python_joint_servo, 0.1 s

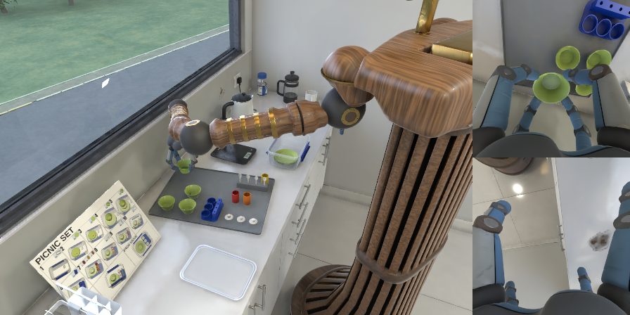R joints 71 73 -105 103 71 -80 61, 607 -424 120, -1 2 -100, 90 -43 -2, 195, tips 0 -110 179, 146 0 158, 0 110 179, -146 0 157. L joints 61 79 -101 83 80 -78 31, 722 477 161, 1 1 -100, -99 -12 -1, 71, tips 0 46 178, 45 0 178, 0 -45 178, -46 0 178. Torso joints 503. Base. Camera -478 1032 1102, 67 -47 -57, -59 -81 -2
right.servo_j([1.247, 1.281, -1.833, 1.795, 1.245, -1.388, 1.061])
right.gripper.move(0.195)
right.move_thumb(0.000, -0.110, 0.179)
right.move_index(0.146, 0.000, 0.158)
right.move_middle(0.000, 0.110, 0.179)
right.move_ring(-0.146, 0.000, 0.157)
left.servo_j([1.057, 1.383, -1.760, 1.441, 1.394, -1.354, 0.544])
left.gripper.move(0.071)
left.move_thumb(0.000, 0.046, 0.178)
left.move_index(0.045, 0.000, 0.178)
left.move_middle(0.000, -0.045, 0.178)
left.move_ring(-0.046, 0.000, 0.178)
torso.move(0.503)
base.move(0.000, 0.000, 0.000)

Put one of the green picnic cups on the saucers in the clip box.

right.servo_j([1.247, 1.280, -1.833, 1.795, 1.243, -1.388, 1.062])
right.move_index(0.145, 0.000, 0.158)
right.move_ring(-0.145, 0.000, 0.158)
left.servo_j([1.036, 1.378, -1.753, 1.534, 1.385, -1.381, 0.617])
left.gripper.move(0.056)
left.move_thumb(0.000, 0.038, 0.176)
left.move_index(0.033, 0.000, 0.174)
left.move_middle(0.000, -0.031, 0.174)
left.move_ring(-0.033, 0.000, 0.174)
base.move(0.000, 0.000, 0.001)
